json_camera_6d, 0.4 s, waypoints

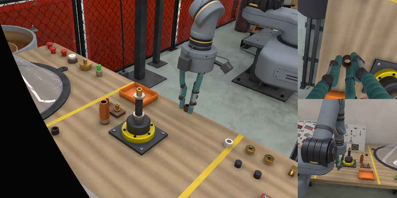R 125 22 876, -9 85 51, 27 52 -81, 23. Base. Camera 558, 4 -84 -55
{"arm": {"position": [0.125, 0.022, 0.876], "rotation": [0.958, -0.067, 0.277, 0.271, 0.517, -0.812], "gripper": 0.023}, "base": [0.000, 0.000, 0.000]}

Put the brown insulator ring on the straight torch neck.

{"arm": {"position": [0.043, -0.043, 0.786], "rotation": [0.745, -0.239, 0.623, 0.655, 0.439, -0.615], "gripper": 0.000}, "base": [0.000, 0.000, 0.000]}
